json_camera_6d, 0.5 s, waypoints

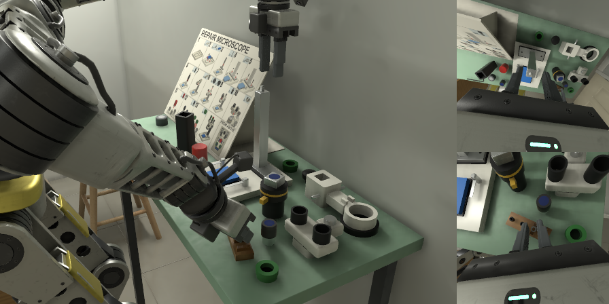R 22 140 731, 42 50 76, 74 30 -61, 17. L 90 -176 877, 1 90 44, 48 39 -79, 40. Base. Camera 484, -1 -90 -44
{"right": {"position": [0.022, 0.140, 0.731], "rotation": [0.527, -0.814, 0.244, 0.738, 0.296, -0.606], "gripper": 0.017}, "left": {"position": [0.090, -0.176, 0.877], "rotation": [0.879, -0.218, 0.424, 0.477, 0.386, -0.790], "gripper": 0.040}, "base": [0.000, 0.000, 0.000]}

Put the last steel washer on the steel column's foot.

{"right": {"position": [0.021, 0.140, 0.731], "rotation": [0.527, -0.814, 0.244, 0.738, 0.296, -0.607], "gripper": 0.011}, "left": {"position": [0.090, -0.176, 0.877], "rotation": [0.879, -0.218, 0.424, 0.477, 0.386, -0.790], "gripper": 0.040}, "base": [0.000, 0.000, 0.000]}
